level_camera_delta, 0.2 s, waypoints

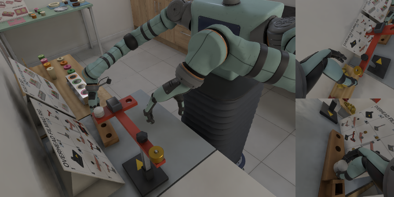R -316 704 752, 0 100 0, -8 0 -100, 30, tips 13 18 104, 20 60 105, 5 60 105. L 13 378 379, 0 100 0, 98 0 20, 64, tips 13 -1 104, 20 -78 106, 5 -78 105. Base. Camera 761, -6 64 76, 100 9 0

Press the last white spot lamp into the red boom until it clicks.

R500487500500500500485t501517496i499490498m500491497 L500500500500500500501t500500500i500500500m500500500 B500500500
